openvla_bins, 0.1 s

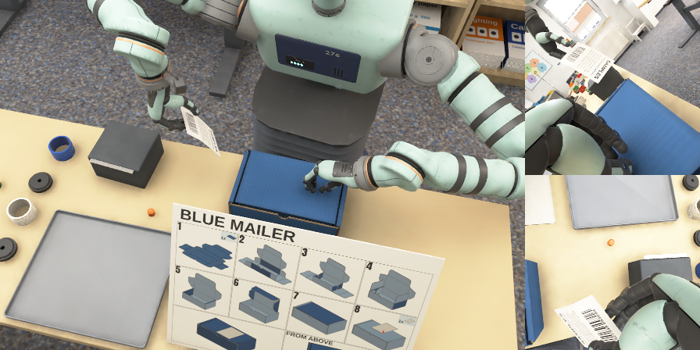R -142 -111 949, 63 18 75, -68 60 43, 20, tips 13 23 104, 18 56 106, 4 56 105. L 115 25 1002, -27 47 84, 93 35 10, 6, tips 13 -30 105, 18 -49 106, 3 -49 105. Base. Camera 1717, 2 -54 -84

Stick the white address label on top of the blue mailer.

128 128 128 128 128 128 64 128 128 128 128 128 128 128 128 128 128 128 128 128 128 128 82 128 128 128 128 128 128 128 128 128 128 128 128
